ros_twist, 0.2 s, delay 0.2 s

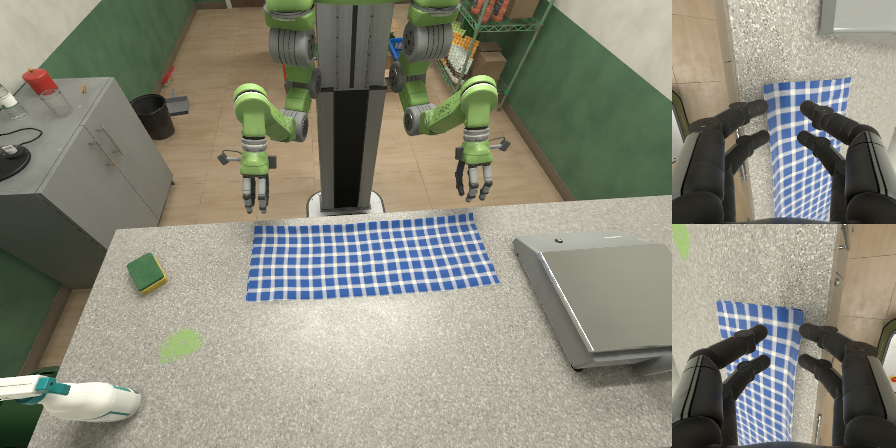R 491 -317 98, 47 -10 -88, -88 -3 -47, 30, tips 18 -23 147, 18 23 147, -18 23 147, -18 -23 146. L 495 276 97, 48 10 -87, 88 -3 47, 30, tips 18 23 146, 18 -23 146, -18 -23 146, -18 23 147. Camera 1028 -150 741, -58 5 -81, 8 100 0

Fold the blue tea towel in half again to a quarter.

right_twist: {linear: {x: 0.032, y: 0.136, z: 0.028}, angular: {x: 0.42, y: -0.24, z: -0.61}}
right_gripper: {position: 0.040}
right_thumb: {thumb_x: 0.000, thumb_y: -0.027, thumb_z: 0.001}
right_index: {index_x: 0.000, index_y: 0.026, index_z: -0.001}
right_middle: {middle_x: 0.000, middle_y: 0.031, middle_z: 0.000}
right_ring: {ring_x: 0.000, ring_y: -0.030, ring_z: 0.000}
left_twist: {linear: {x: 0.081, y: -0.133, z: 0.021}, angular: {x: 0.27, y: 0.30, z: -0.61}}
left_gripper: {position: 0.040}
left_thumb: {thumb_x: 0.000, thumb_y: 0.028, thumb_z: -0.002}
left_index: {index_x: 0.000, index_y: -0.028, index_z: -0.003}
left_middle: {middle_x: 0.000, middle_y: -0.026, middle_z: -0.003}
left_ring: {ring_x: 0.000, ring_y: 0.031, ring_z: 0.000}
